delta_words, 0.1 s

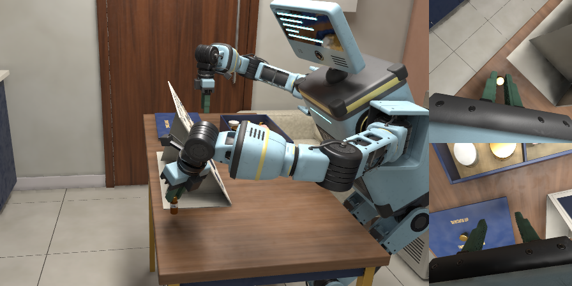R -17 462 1617, 0 100 0, 18 0 -98, 55. L -83 516 977, -34 87 37, 74 0 67, 15. Base. Camera 589, 1 35 94, 100 -4 0

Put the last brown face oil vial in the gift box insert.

L right 12 up 13 near 7 tipaway 0 close 5
